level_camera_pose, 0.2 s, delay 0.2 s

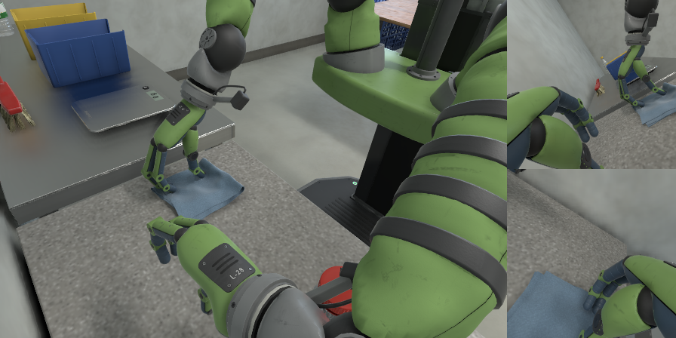R -113 420 475, 4 100 2, -82 4 -58, 50, tips 15 8 146, 23 73 144, 6 73 143. L -61 356 218, -37 87 34, 63 50 -59, 63, tips 15 -2 145, 23 -80 143, 6 -80 144. Camera 1238, 3 64 77, 100 -4 0
R472605369504600502418504442050t500500500i500500500m500500500 L485589305463587534563550441063t500500500i500500500m500500500

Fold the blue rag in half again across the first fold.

R471606370504600503418505443047i500502500 Lt500501499
